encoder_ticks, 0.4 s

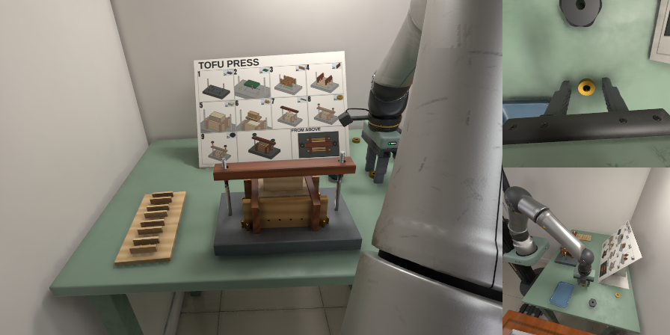R joints 32 40 15 87 -12 54 -103, 581 -211 772, 0 0 -100, 100 0 0, 46. Torso joints 356. Base. Camera -23 82 1156, 87 2 -50, -1 -100 -6
2408,2501,2222,3042,1912,2667,876,46,356,0,0,2048

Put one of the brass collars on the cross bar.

2408,2501,2222,3042,1912,2667,876,0,356,0,0,2048
